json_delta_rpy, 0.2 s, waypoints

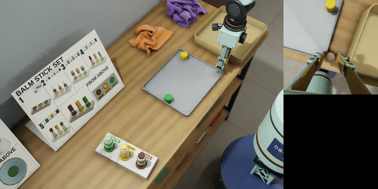R -6 -427 44, 0 0 -100, -99 -15 0, 50. Camera 1027 -110 1194, -47 -35 -81, -61 79 1

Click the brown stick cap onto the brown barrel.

{"arm": {"position": {"x": -0.6, "y": 0.6, "z": 0.1}, "rotation": {"roll": -0.1, "pitch": 0.0, "yaw": -0.4}, "grip": 0.00}}
